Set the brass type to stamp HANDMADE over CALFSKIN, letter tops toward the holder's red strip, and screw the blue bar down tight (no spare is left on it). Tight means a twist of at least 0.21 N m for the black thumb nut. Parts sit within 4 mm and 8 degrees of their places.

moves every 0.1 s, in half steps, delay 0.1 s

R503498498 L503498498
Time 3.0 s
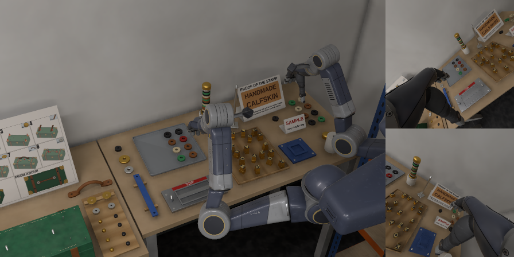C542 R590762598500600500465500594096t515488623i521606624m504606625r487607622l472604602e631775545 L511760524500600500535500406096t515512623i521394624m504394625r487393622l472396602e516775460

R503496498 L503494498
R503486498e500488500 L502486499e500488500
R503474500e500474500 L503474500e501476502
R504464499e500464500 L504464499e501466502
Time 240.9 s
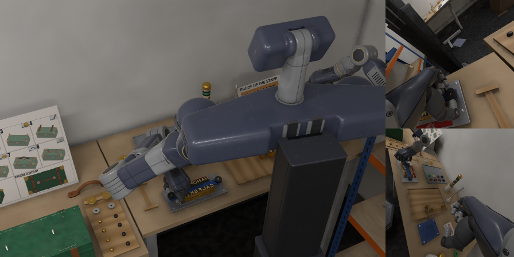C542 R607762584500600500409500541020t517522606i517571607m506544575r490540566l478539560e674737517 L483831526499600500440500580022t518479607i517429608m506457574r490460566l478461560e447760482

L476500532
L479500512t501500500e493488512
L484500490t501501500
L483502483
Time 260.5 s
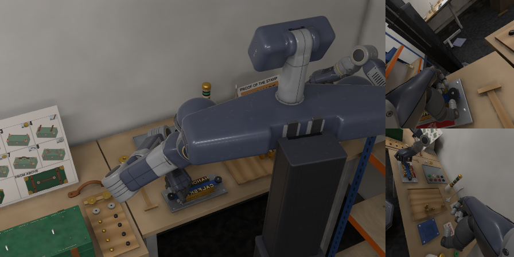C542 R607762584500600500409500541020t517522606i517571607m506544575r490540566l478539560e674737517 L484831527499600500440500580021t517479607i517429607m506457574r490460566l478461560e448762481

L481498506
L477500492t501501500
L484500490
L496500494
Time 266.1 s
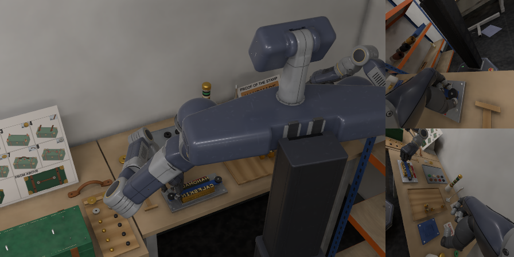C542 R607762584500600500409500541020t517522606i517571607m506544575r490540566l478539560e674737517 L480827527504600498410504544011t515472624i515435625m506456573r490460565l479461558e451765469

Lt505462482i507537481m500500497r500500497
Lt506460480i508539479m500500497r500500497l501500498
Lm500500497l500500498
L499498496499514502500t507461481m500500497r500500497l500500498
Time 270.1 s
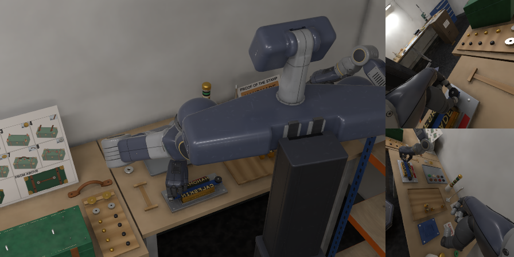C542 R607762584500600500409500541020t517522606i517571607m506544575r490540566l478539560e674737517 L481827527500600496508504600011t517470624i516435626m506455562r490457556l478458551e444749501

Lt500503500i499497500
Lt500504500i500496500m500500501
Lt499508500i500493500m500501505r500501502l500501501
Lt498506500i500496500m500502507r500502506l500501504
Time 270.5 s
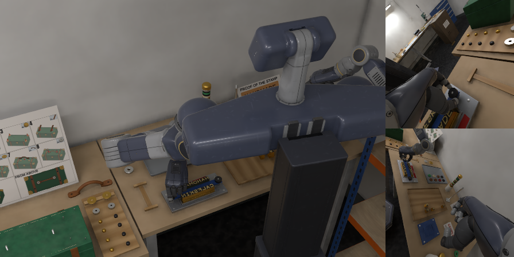C542 R607762584500600500409500541020t517522606i517571607m506544575r490540566l478539560e674737517 L481827527500600495508505600016t517474624i515431626m506455562r490457556l478458551e444749501

Lt498503500i500499500m500502508r500502504l501502507
Lm500500506r500502507l501502506
L501498498500492500500t499499500m500499505l500501502e497496501
L496498499501464503500m500500502r500501505l500500502e488488491
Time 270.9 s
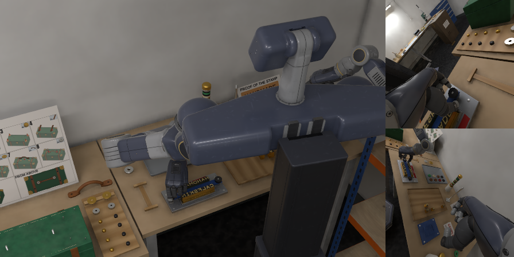C542 R607761584500600500409500541020t517522606i517571607m506544575r490540566l478539560e674737517 L481827527500600495508505600022t516479624i515427626m506457571r490459561l478460557e444749501

L492500499501436503500m500500502
L494500500500422500500l501501502e487510447
L498500499501420498500
L499500497502420501500
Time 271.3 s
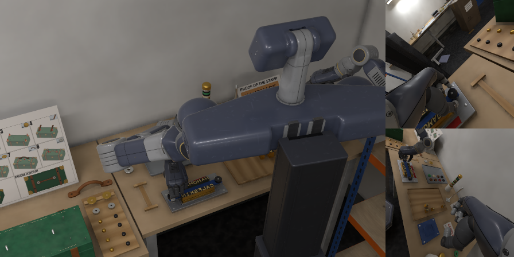C542 R607761584500600500409500541020t517522606i517571607m506544575r490540566l478539560e674737517 L480827527501600496468504595021t515479624i515428626m506457574r490460566l478460559e442749495

L499500497500422500500e497520427
L500498500500422500500
L501498498502430501500e516530421
L501498498503458499500
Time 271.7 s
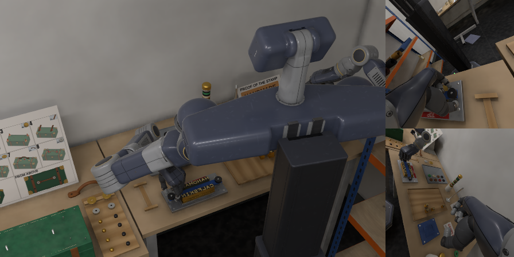C542 R607762584500600500409500541020t517522606i517571607m506544575r490540566l478539560e674738517 L480827527503600497420504560021t515479624i515428626m506457574r490460566l479461559e442754479

L499500497501486498500
hold
hold
Lt500495500i500506500
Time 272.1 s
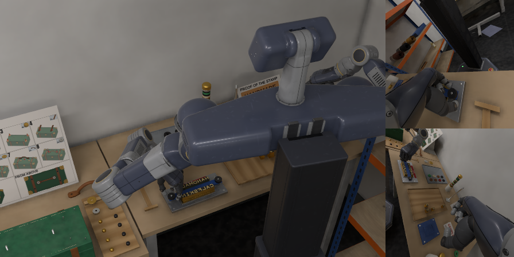C542 R607761584500600500409500541020t517522606i517571607m506544575r490540566l478539560e674737517 L480827527504600498410504543021t515479624i515428626m506457574r490460566l479461559e444757472

hold
Lt500495500i500507500
Lt500495500i500507500
Lt500496500i500502500
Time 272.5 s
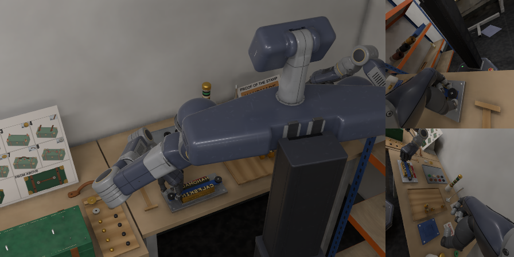C542 R607761584500600500409500541020t517522606i517571607m506544575r490540566l478539560e674738517 L480827527504600498410504544014t515474624i515433626m507457574r490460566l479461559e444757472

Lt500492498i501511497
Lt502476492i504526490m500500497r500499498l500499498
Lt504463484i507538481r500500497l501500497
Lt505461481i508540478m500500497
Lt506464484i508538481m500500497r500500497l501499498
Lt506461481i508541478m500500497r500500497l500500498
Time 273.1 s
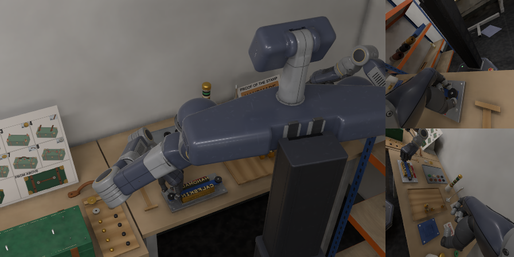C542 R607762584500600500409500541020t517522606i517571607m506544575r490540566l478539560e674738517 L480827528504600498410504544009t514470624i515435626m507457571r491460563l479461556e444757472

Lm500500497l500500498
L501498498501504503500m500500497r500500497l500500498
L501498498499524502500m500500497l500499498
L499500497500544500500
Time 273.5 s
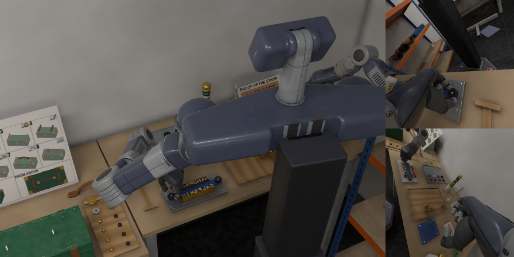C542 R607761584500600500409500541020t517522606i517571607m506544575r490540566l478539560e674738517 L480827528503600498412504547009t514470624i515435626m507457567r491460560l479460554e443757473

L499500496500552500500m500500497r499499498l500499498
L499498496500548500500
L498498495500530500500
Lt502463482m500499499r500499498l500499499
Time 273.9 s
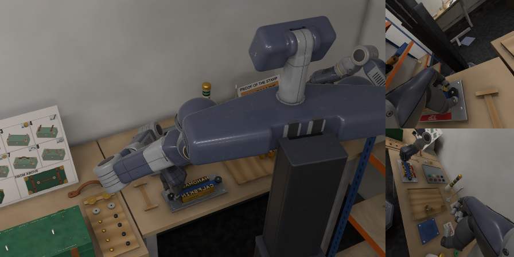C542 R607762584500600500409500541020t517522606i517571607m506544575r490540566l478539560e674737517 L481827528503600497433504574009t518469624i515435626m507457564r490459558l479459552e442754483

hold
hold
L496500494500524500500e497486526
L496498494500546500500t501463482m500499499r500498499
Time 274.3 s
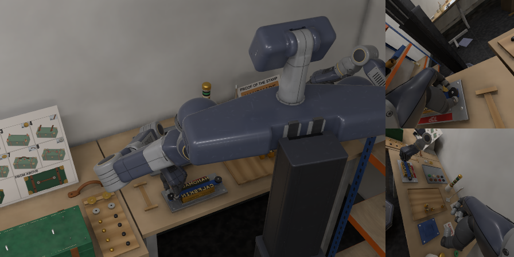C542 R607762584500600500409500541020t517522606i517571607m506544575r490540566l478539560e674738517 L481827528503600497435504576009t518470624i515435626m507456563r490459556l478458551e442754484

L496498494499554502500
L496500494499550502500
L495498496499532502500
L493498495499514502500
